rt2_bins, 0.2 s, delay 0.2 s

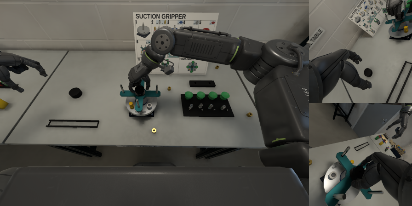R 419 59 134, 1 -2 -100, -28 96 -2, 28, tips 13 11 105, 13 68 105, 6 36 59, -8 34 51, -18 33 47. L 381 400 222, 0 0 -100, -91 42 0, 64, tips 12 -1 105, 20 -78 105, 5 -78 105, -9 -34 56, -18 -33 50. Base. Head 0 57. Camera 123 2 493, 54 0 -84, 0 -100 0

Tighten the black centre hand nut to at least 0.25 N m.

0 128 128 128 128 128 129 166 128 128 128 128 128 128 128 128 128 128 128 129 129 128 129 128 128 128 128 128 128 51 128 128 128 128 128 128 128 128 128 128 128 128 128 128 128 128 128 128 128 128
